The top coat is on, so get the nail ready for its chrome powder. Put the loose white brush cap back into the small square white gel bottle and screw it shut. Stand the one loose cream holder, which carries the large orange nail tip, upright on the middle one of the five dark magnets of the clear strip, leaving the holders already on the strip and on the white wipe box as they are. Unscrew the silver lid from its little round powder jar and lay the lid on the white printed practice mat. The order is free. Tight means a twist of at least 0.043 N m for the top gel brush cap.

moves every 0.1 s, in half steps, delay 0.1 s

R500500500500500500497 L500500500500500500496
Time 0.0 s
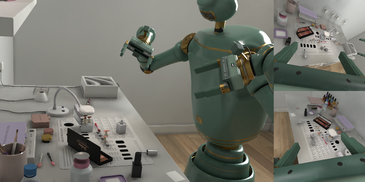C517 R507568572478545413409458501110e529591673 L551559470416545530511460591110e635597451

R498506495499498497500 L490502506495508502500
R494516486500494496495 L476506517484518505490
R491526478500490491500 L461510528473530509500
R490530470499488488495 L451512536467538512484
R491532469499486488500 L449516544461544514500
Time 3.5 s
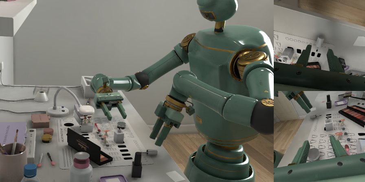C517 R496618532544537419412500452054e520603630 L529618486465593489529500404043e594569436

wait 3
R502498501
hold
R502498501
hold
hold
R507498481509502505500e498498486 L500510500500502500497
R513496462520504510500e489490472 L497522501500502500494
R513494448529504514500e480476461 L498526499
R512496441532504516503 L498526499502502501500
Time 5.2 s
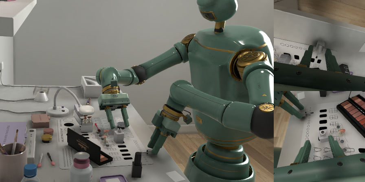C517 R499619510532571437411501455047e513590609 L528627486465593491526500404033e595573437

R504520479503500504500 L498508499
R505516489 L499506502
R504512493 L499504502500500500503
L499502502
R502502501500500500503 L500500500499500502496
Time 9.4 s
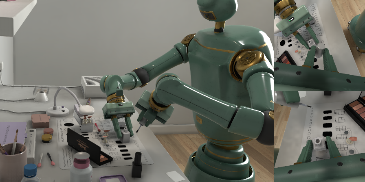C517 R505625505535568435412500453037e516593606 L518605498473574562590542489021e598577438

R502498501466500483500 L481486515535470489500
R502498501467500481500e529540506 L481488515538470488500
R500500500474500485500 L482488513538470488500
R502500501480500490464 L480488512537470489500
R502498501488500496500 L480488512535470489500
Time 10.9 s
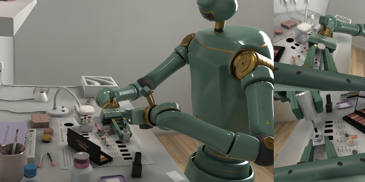C517 R506625505544537418412500453028e524604609 L503603508442531575579500561021e604599449

hold
hold
L503502504497500496500
L502508505495500493500
L502512505494500495500
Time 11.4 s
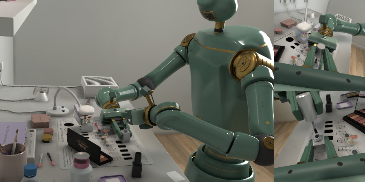C517 R506625505544537418412500453028e524604609 L503604508443533575579499561021e604599449

L501516503
L500520500
L500524500
L500524500
L500522500
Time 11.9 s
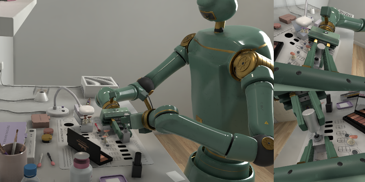C517 R506625505544537418412500453028e524604609 L503610509444536574579499561021e603599449

L500518500
L502512501
hold
hold
hold
L501502498
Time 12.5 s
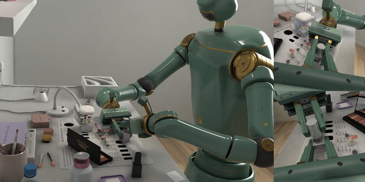C517 R506625505544537418412500453028e524604609 L503613509443536574579499561021e604601450

L504504497
L503504499
hold
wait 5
L500500500
L500504500
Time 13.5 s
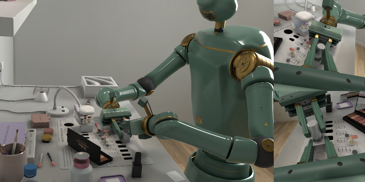C517 R506625505544537418412500453028e524604609 L503614509443536574579499561021e605601450

L502506501
R500498500 L500498500
L502498501
hold
hold
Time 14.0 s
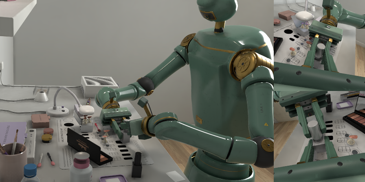C517 R506625505544538418412500453028e524604609 L503614508443536574579499561021e605601450

hold
R502500501 L500500500
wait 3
L500500500
L500502500
hold
L498500499
hold
L498502499
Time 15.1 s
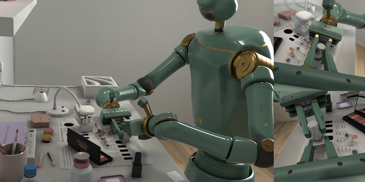C517 R506625505544538418412500453028e524604609 L503614508444536574579499561021e604601451

hold
L502500501
hold
L502502501
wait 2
L502502501500502500500
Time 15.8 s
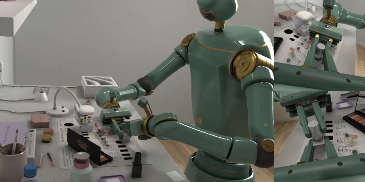C517 R506625505544538418412500453028e524604609 L503614508443536574579499561021e605601451

L502502501500510500500
L502502501500518500500
L501502503498520499500
L501502503498518499500
L502502501500510500500
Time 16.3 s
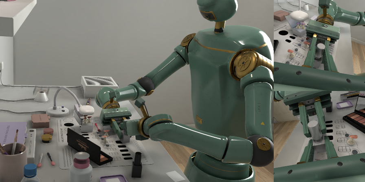C517 R506625505544538418412500453028e524604609 L503614509453536581586499550021e601601451

L502502501500504500500
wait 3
L500502500
hold
L499502502
hold
L501502503
hold
L502502501
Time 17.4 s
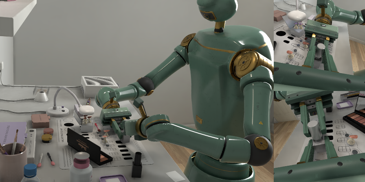C517 R506625505544538418412500453028e524604609 L503614509456535582588499548021e599600451

hold
L501502498
hold
L498502499
L500502500
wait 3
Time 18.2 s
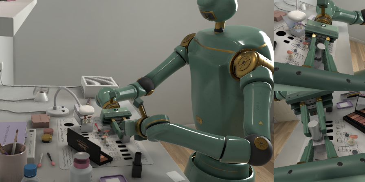C517 R506625505544538418412500453028e524604609 L503614509456535582588499547021e599600451

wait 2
L502502501505500498500
L500502500508500497500
L500502500507500499500
L500500500504500500500
L501500503
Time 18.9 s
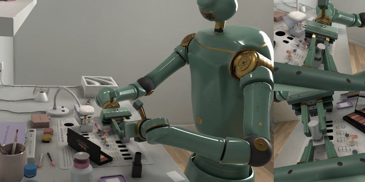C517 R506625505544538418412500453028e524604609 L503614508456531584588496547021e599601451

hold
L500502504
L502502505
hold
L501500507
L501502507496500498500
L501502507494500499500
